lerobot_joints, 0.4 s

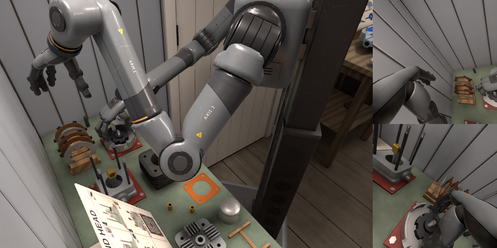R joints 36 13 -64 87 22 -56 27, 511 142 61, 0 0 -100, 67 74 0, 68, tips 17 5 124, 27 86 125, 6 93 124, -14 43 56. L joints 19 36 10 132 41 -110 18, 505 313 366, 0 0 -100, -99 11 0, 96, tips 17 13 122, 29 -106 123, 6 -107 125, -18 -107 121. Torso joints 745. Base. Camera 69 783 743, 20 -72 -66, -97 -25 -2
{"right_j1.pos": 36.4, "right_j2.pos": 12.6, "right_j3.pos": -63.9, "right_j4.pos": 86.6, "right_j5.pos": 21.7, "right_j6.pos": -55.7, "right_j7.pos": 27.2, "right_grip.pos": 70, "right_thumb_x.pos": 17.3, "right_thumb_y.pos": 5.4, "right_thumb_z.pos": 123.6, "right_index_x.pos": 27.2, "right_index_y.pos": 86.4, "right_index_z.pos": 124.7, "right_middle_x.pos": 5.6, "right_middle_y.pos": 92.6, "right_middle_z.pos": 123.9, "right_ring_x.pos": -13.6, "right_ring_y.pos": 42.9, "right_ring_z.pos": 56.4, "left_j1.pos": 19.2, "left_j2.pos": 36.4, "left_j3.pos": 9.7, "left_j4.pos": 131.6, "left_j5.pos": 41.4, "left_j6.pos": -109.6, "left_j7.pos": 18.5, "left_grip.pos": 100, "left_thumb_x.pos": 16.9, "left_thumb_y.pos": 12.7, "left_thumb_z.pos": 121.9, "left_index_x.pos": 29.1, "left_index_y.pos": -106.0, "left_index_z.pos": 123.5, "left_middle_x.pos": 5.6, "left_middle_y.pos": -106.9, "left_middle_z.pos": 124.6, "left_ring_x.pos": -18.0, "left_ring_y.pos": -107.0, "left_ring_z.pos": 121.0, "t1.pos": 744.9, "forward.pos": 0.0, "left.pos": 0.0, "turn_left.pos": 0.0}

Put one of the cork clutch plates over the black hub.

{"right_j1.pos": 37.2, "right_j2.pos": 13.2, "right_j3.pos": -62.9, "right_j4.pos": 89.3, "right_j5.pos": 22.7, "right_j6.pos": -58.7, "right_j7.pos": 27.2, "right_grip.pos": 66, "right_thumb_x.pos": 17.3, "right_thumb_y.pos": 5.8, "right_thumb_z.pos": 123.6, "right_index_x.pos": 26.9, "right_index_y.pos": 86.5, "right_index_z.pos": 124.7, "right_middle_x.pos": 5.6, "right_middle_y.pos": 87.6, "right_middle_z.pos": 124.4, "right_ring_x.pos": -13.6, "right_ring_y.pos": 41.8, "right_ring_z.pos": 61.6, "left_j1.pos": 19.2, "left_j2.pos": 36.4, "left_j3.pos": 9.7, "left_j4.pos": 131.6, "left_j5.pos": 41.4, "left_j6.pos": -109.6, "left_j7.pos": 18.5, "left_grip.pos": 100, "left_thumb_x.pos": 16.9, "left_thumb_y.pos": 12.7, "left_thumb_z.pos": 122.0, "left_index_x.pos": 29.1, "left_index_y.pos": -106.0, "left_index_z.pos": 123.5, "left_middle_x.pos": 5.6, "left_middle_y.pos": -106.9, "left_middle_z.pos": 124.6, "left_ring_x.pos": -18.0, "left_ring_y.pos": -107.0, "left_ring_z.pos": 121.0, "t1.pos": 744.9, "forward.pos": -0.1, "left.pos": 0.0, "turn_left.pos": 0.0}
